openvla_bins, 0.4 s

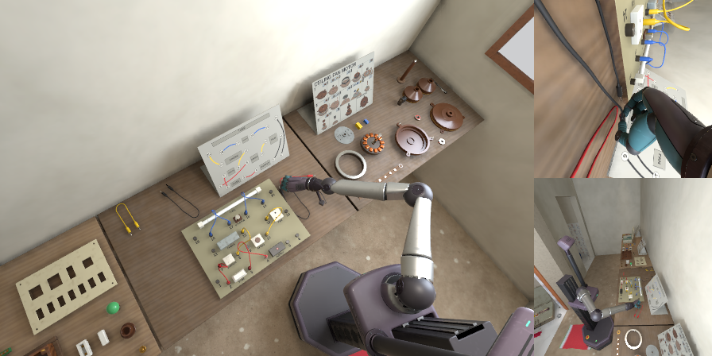R 95 11 1430, -40 -38 83, -89 37 -25, 1, tips 17 35 106, 18 57 108, 6 44 67, -10 42 60, -22 41 54. Base. Camera 1323, 9 -40 -91

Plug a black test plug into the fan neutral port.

129 124 120 128 128 128 0 128 128 128 128 128 128 128 128 128 128 128 128 128 128 128 128 128 128
